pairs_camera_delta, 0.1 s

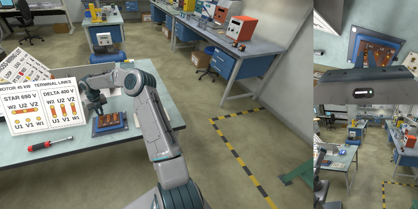R -346 55 878, 0 74 68, 81 -39 43, 12. Base. Camera 722, 0 -73 -68

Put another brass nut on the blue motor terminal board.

position x=+0 y=+1 z=+1 rotation rx=+0.0 ry=+0.1 rz=+0.1 grip=-12 | base forward=+0 left=+0 turn_left=+0.0
